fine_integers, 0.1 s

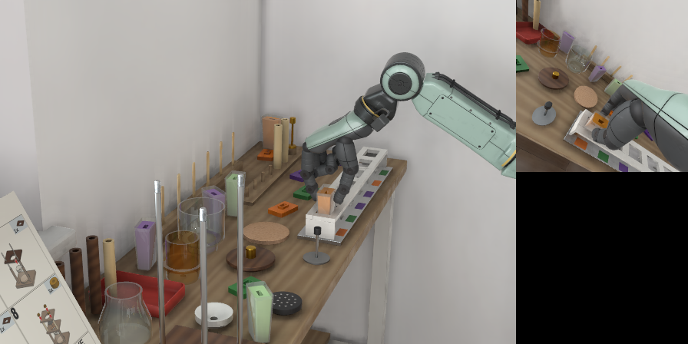R 301 356 82, 0 -1 -100, 65 76 0, 11, tips 19 34 148, 21 75 150, 8 54 76, -13 51 67. Base. Camera -1054 955 681, 88 -30 -35, -32 -95 1
30083,35641,8187,10956,29419,-96,1131,1946,3430,14807,2084,7542,15003,823,5399,7585,-1335,5104,6748,0,0,0

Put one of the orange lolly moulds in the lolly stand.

30083,35646,7679,10958,29422,-106,0,2064,4787,14475,2300,6106,14590,820,5401,7576,-1333,5107,6740,9,0,-4
